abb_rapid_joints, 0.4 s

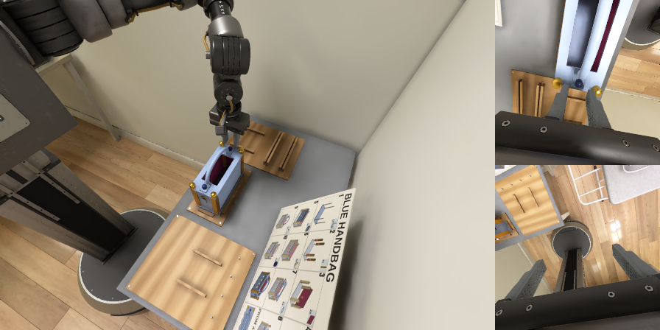R joints 136 27 -94 137 -69 39 -154, 337 -154 456, 0 0 -100, 0 -100 0, 110. L joints 103 70 -122 122 -71 -6 57, 380 447 175, 0 0 -100, -99 -12 0, 29. Torso joints 800. Camera 676 56 735, -29 50 -82, 85 53 2
T_ROB_R: MoveAbsJ [135.9,26.9,-94.5,136.8,-68.6,39.4,-154.0], vmax, fine, tool0;
T_ROB_R: g_MoveTo 110.0;
T_ROB_L: MoveAbsJ [103.2,69.6,-121.7,121.9,-70.9,-6.2,56.7], vmax, fine, tool0;
T_ROB_L: g_MoveTo 29.1;
Set_torso [800.0];

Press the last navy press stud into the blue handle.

T_ROB_R: MoveAbsJ [135.9,26.9,-94.6,136.6,-68.7,39.4,-154.2], vmax, fine, tool0;
T_ROB_L: MoveAbsJ [116.6,75.3,-119.5,121.5,-83.5,3.7,51.6], vmax, fine, tool0;
T_ROB_L: g_MoveTo 69.8;
